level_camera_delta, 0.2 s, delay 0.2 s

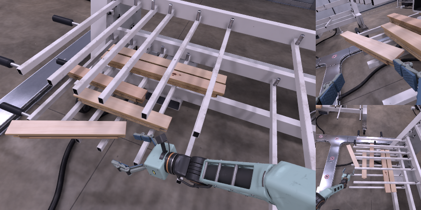R -66 647 354, -78 43 45, 50 1 87, 116. Camera 744, 5 75 66, 100 -7 0

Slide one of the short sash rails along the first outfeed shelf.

R512543569516494527500
